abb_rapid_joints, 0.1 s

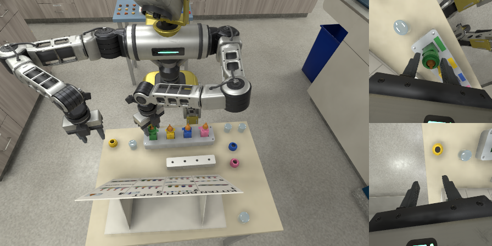R joints 97 74 -95 127 -88 90 -139, 338 -287 987, 0 0 -100, -20 98 0, 52. L joints 93 -2 -100 107 -90 79 -29, 274 -81 934, 0 0 -100, -67 74 0, 46. Torso joints 432. Base. Camera 747 8 1614, -59 6 -81, 7 100 2
T_ROB_R: MoveAbsJ [96.6,74.4,-95.2,127.3,-87.7,90.2,-138.6], vmax, fine, tool0;
T_ROB_R: g_MoveTo 52.3;
T_ROB_L: MoveAbsJ [93.0,-2.0,-100.5,107.1,-90.3,79.1,-28.9], vmax, fine, tool0;
T_ROB_L: g_MoveTo 46.1;
Set_torso [432.1];
Set_base [0.0,0.0,0.0];

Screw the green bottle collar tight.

T_ROB_L: MoveAbsJ [92.9,-1.9,-100.4,107.1,-90.3,79.2,-1.5], vmax, fine, tool0;
